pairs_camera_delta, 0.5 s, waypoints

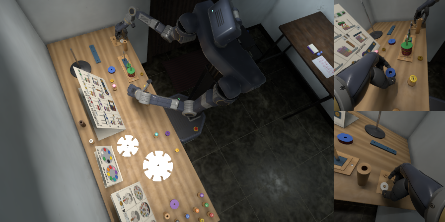R -356 -576 1611, -9 50 86, -96 18 -20, 25, tips 15 19 124, 15 75 125, 6 43 74, -10 40 66, -21 39 60. L -210 -150 1426, 7 -3 100, 89 46 -5, 16, tips 15 -26 124, 15 -68 125, 6 -44 64, -10 -43 57, -22 -42 52. Base. Camera 1393, 13 -35 -93

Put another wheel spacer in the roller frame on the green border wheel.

R: position x=-4 y=+11 z=+31 rotation rx=-0.1 ry=-0.8 rz=+0.8 grip=+1 thumb thumb_x=+0 thumb_y=+0 thumb_z=+0 index index_x=+0 index_y=+0 index_z=+0 middle middle_x=+0 middle_y=+0 middle_z=+0 ring ring_x=+0 ring_y=+0 ring_z=+0 little little_x=+0 little_y=+0 little_z=+0 | L: position x=+0 y=-1 z=+0 rotation rx=+0.1 ry=+0.0 rz=+0.0 grip=-15 thumb thumb_x=+1 thumb_y=-7 thumb_z=-1 index index_x=+1 index_y=+6 index_z=-2 middle middle_x=+0 middle_y=+0 middle_z=+1 ring ring_x=+0 ring_y=+0 ring_z=+0 little little_x=+0 little_y=+0 little_z=+0 | base forward=+0 left=+0 turn_left=+0.0
